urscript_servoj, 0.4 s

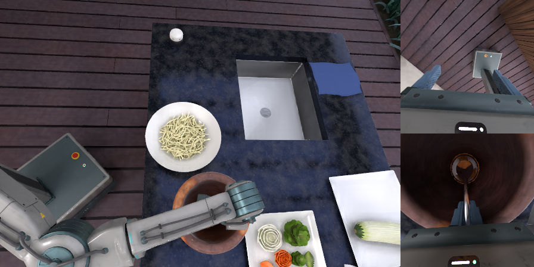R joints 12 72 60 67 -88 20, 435 -832 1107, 4 -6 -100, 75 67 0, 12. L joints -11 146 119 139 -55 19, 451 377 1363, 0 0 -100, 0 -100 0, 110. Torso joints 934. Camera 268 -760 1840, 36 20 -91, 68 -73 11
servoj([0.2066, 1.2571, 1.0463, 1.1690, -1.5295, 0.3465]) # right
rq_move(228) # right
servoj([-0.1959, 2.5559, 2.0836, 2.4202, -0.9633, 0.3368]) # left
rq_move(0) # left
set_torso([0.934])

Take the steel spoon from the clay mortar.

servoj([0.2535, 1.2698, 1.1163, 1.1746, -1.6018, 0.0404]) # right
rq_move(255) # right
